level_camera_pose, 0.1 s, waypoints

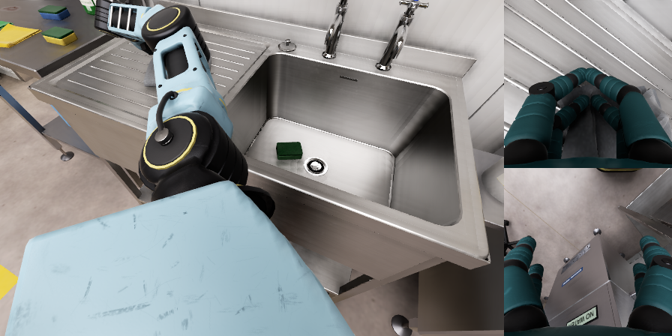R 427 265 -176, 0 100 0, -34 0 94, 112, tips 19 -66 131, 19 66 131, -19 66 131, -19 -66 131. L -306 366 796, 21 62 75, 94 -35 3, 0, tips 19 3 132, 19 -7 133, -19 -5 132, -19 11 133. Camera 1298, 0 80 60, 100 0 0
R607566206500600500466500594112t500500500i500500500m500500500r500500500 L424591449521562575594465503000t500500500i500500500m500500500r500500500

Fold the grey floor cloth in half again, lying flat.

L424591449520562575594465503000t500483490i500527484m500526484r500472485
